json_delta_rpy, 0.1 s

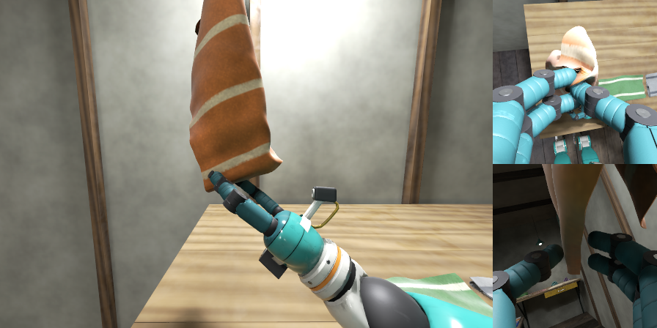R 435 32 1057, 34 76 56, 94 -22 -27, 21, tips 0 -19 145, 12 19 146, -12 19 146. L 470 52 1451, 51 -19 -84, -19 -98 10, 0, tips 0 4 143, 12 -7 145, -12 0 143. Base. Head 0 6. Camera 200 0 1107, 99 0 -11, 0 -100 0

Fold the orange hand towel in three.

{"right": {"grip": 0.12, "index": {"index_x": 0.0, "index_y": -1.0, "index_z": 0.7}, "middle": {"middle_x": 0.0, "middle_y": -1.4, "middle_z": 0.8}}}
